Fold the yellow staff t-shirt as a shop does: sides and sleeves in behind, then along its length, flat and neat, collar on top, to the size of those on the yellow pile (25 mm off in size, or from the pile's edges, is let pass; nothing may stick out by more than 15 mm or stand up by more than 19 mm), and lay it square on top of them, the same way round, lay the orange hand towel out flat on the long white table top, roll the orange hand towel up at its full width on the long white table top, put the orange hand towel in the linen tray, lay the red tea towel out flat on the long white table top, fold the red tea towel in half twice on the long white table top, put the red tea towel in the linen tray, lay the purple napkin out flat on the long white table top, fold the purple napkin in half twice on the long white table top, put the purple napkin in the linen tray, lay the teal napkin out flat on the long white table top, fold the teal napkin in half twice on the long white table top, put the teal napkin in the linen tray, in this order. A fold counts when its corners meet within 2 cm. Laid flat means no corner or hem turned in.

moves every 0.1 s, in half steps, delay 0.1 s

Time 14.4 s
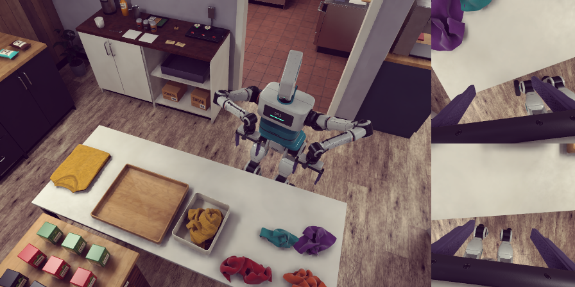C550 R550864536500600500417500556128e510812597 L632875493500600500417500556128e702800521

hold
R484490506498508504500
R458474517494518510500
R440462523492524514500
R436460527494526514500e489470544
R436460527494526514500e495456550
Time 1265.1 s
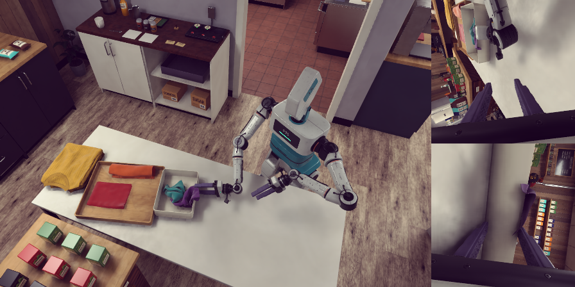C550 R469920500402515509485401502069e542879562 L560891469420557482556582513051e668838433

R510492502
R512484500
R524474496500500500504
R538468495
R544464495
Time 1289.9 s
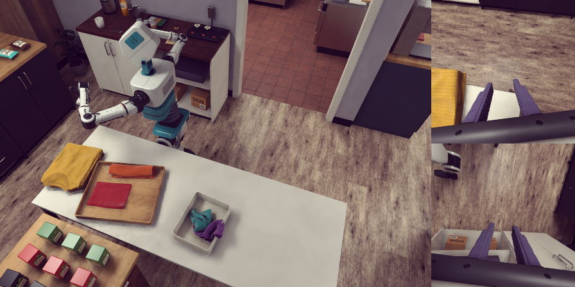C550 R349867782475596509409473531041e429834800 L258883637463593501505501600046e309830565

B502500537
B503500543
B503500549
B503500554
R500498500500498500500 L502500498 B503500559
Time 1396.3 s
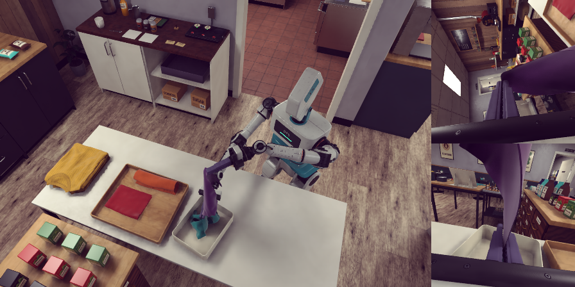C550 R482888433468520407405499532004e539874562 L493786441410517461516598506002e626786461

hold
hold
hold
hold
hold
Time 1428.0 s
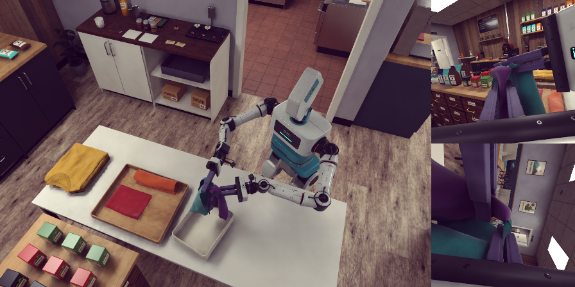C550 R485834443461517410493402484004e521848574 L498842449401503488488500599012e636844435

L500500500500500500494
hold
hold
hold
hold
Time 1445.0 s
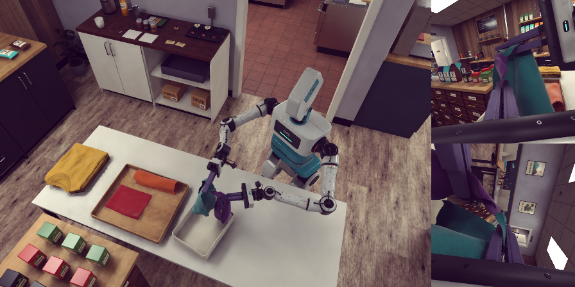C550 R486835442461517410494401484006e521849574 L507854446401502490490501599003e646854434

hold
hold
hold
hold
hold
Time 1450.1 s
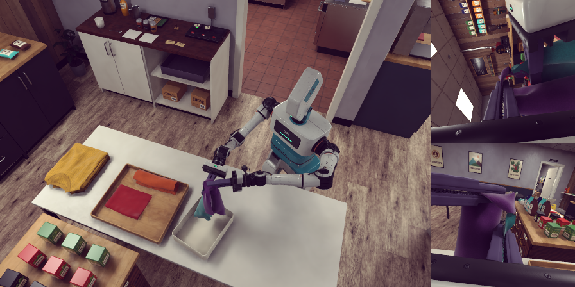C550 R486840443460517410408500540004e536870562 L491821445401503489503600500003e631805444

hold
hold
hold
hold
hold
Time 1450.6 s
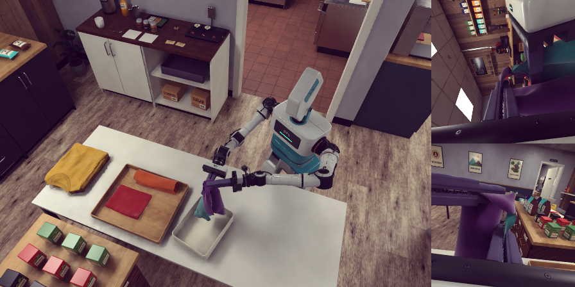C550 R486840443460517410408500540004e536870562 L491821445401503489503600500003e631805444

hold
hold
hold
hold
hold
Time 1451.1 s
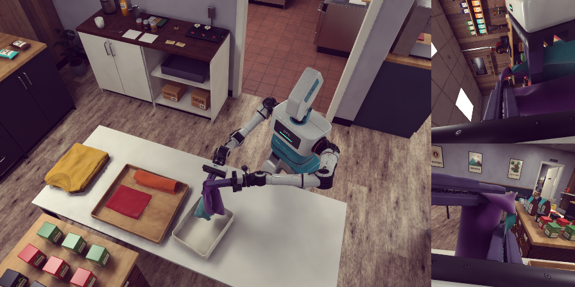C550 R486840443460517410408500540004e536870562 L491821445401503489503600500003e631805444

hold
hold
hold
hold
R500504500502500500514
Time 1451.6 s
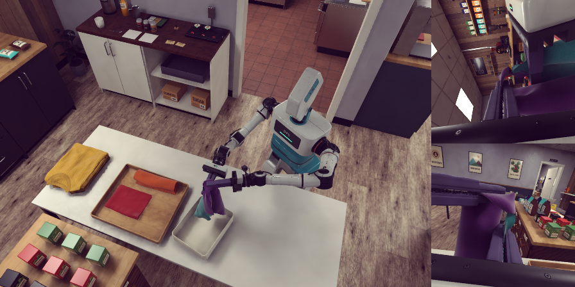C550 R486840443460517410408500540004e536870562 L491821445401503489503600500003e631805444

hold
hold
hold
hold
R500498500
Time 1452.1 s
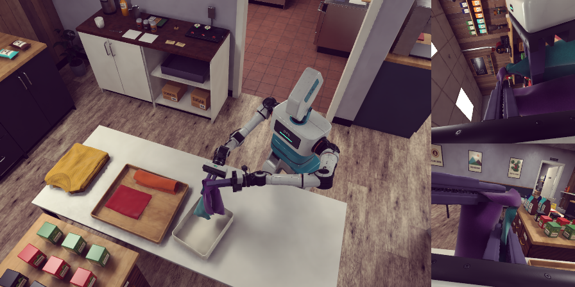C550 R486841443460518410409500540018e536870562 L492820445401502489502600500003e631805444

R500498500498500502518
R500498502
R500498502500500500500
hold
R502498500500500500518
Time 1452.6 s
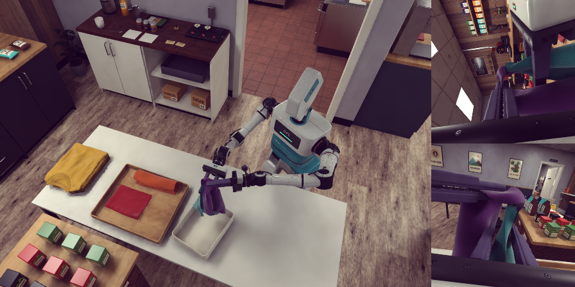C550 R486840443460517410409500540036e536870562 L492820445401503489503600500003e631805444

hold
hold
hold
R502496506
R506486518
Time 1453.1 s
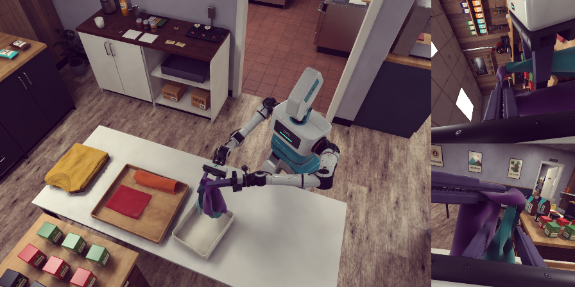C550 R486840443460517410409499540054e536870563 L492821445401503489503600500003e631805444

R510476528500500500503
R512472530
R514474528500500500504
R514476528
R510478526
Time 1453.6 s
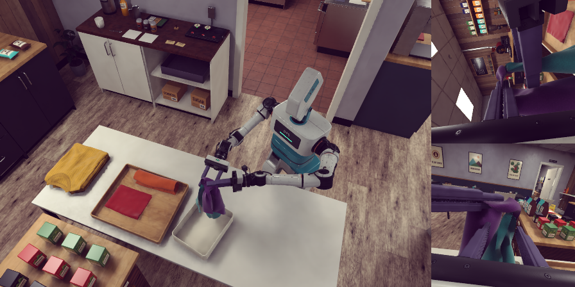C550 R490834450460517410409499541058e534872566 L492821445401503489503600500003e631805444

hold
R502496502
hold
hold
R500500500
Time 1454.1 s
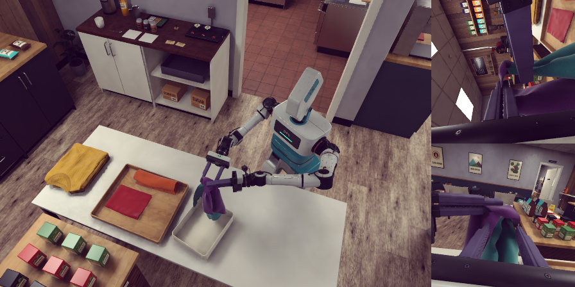C550 R491832453460517410409500541058e534871566 L492821445401503489503600500003e631805444

hold
hold
hold
hold
hold
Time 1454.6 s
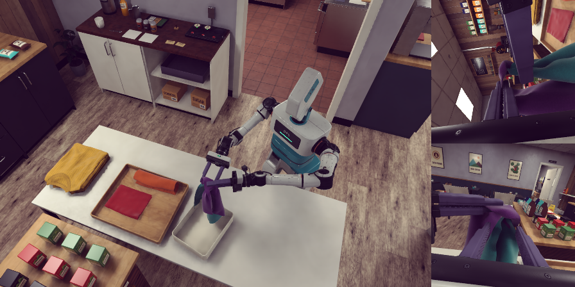C550 R491832453460517410409500540058e534871566 L492821445401503489503600500003e631805444

hold
hold
hold
hold
hold
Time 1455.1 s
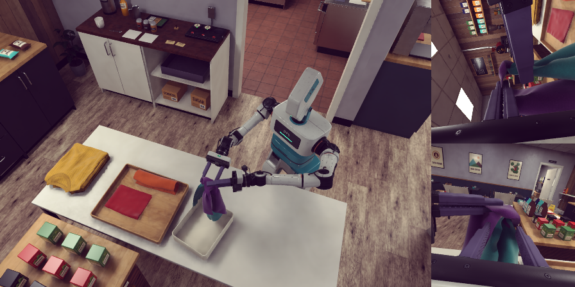C550 R491832453460517410409500541058e534871566 L492821445401503489503600500003e631805444

hold
hold
hold
hold
hold
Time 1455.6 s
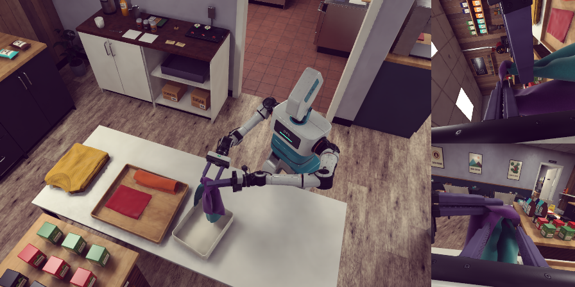C550 R491832453460517410409499541058e534871566 L492821445401503489503600500003e631805444

hold
hold
hold
hold
hold
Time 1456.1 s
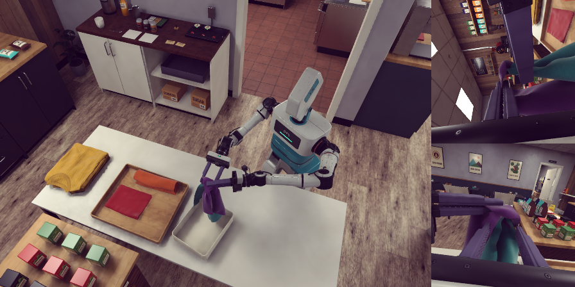C550 R491832453460517410409499541058e534871566 L492821445401503489503600500003e631805444

hold
hold
hold
hold
hold
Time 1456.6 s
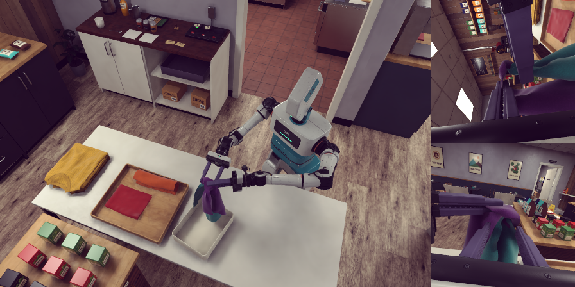C550 R491832453460517410409500541058e534871566 L492821445401503489503600500003e631805444

hold
hold
hold
hold
hold
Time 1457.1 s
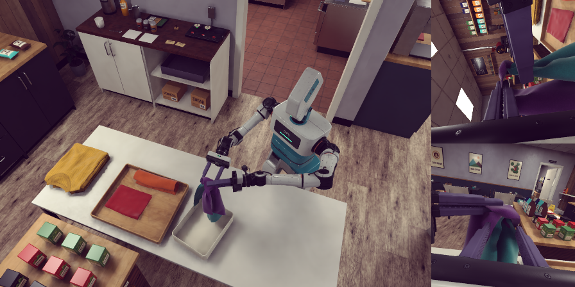C550 R491832453460517410409499541058e534871566 L492821445401503489503600500003e631805444

hold
hold
hold
hold
hold
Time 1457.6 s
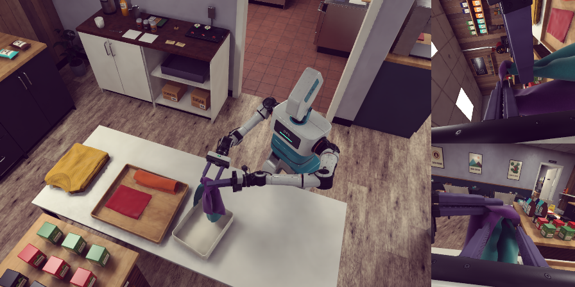C550 R491832453460517410409499541058e534871566 L492821445401503489503600500003e631805444

R504492508498500500503
R510484516496500502496
R512482518494500502500
R510482518494500502490
R510482518494500502500
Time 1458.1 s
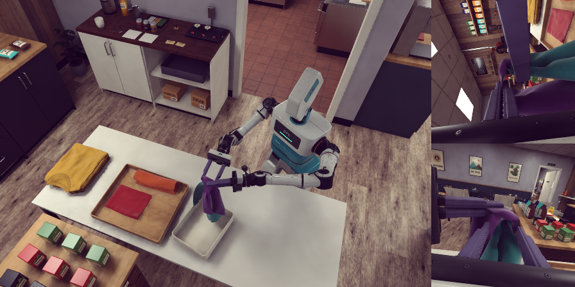C550 R493828456460513409409500540056e534873568 L492821445401503489503600500003e631805444

R510484516496500502500
R506490510498500502500
hold
hold
hold
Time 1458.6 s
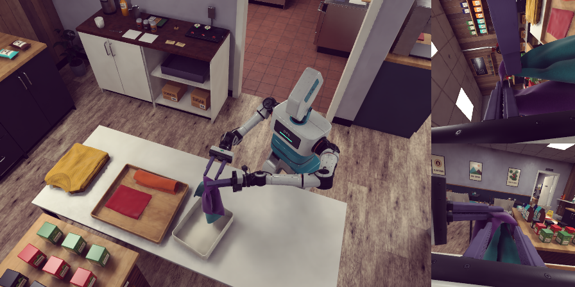C550 R494826459460510409409499541051e534874569 L492821445401503489503600500003e631805444

hold
hold
hold
hold
hold
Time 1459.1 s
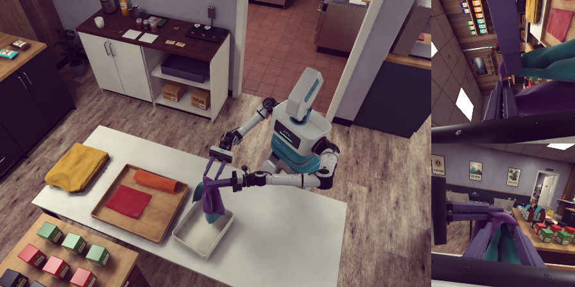C550 R494826459460510409409499541051e534874569 L492821445401503489503600500003e631805444

hold
hold
hold
hold
hold
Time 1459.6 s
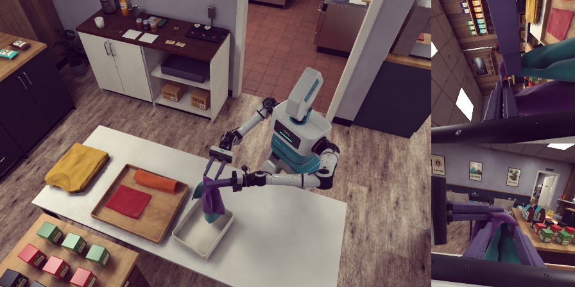C550 R494826459460510409409499541051e534874569 L492821445401503489503600500003e631805444

hold
hold
hold
hold
hold
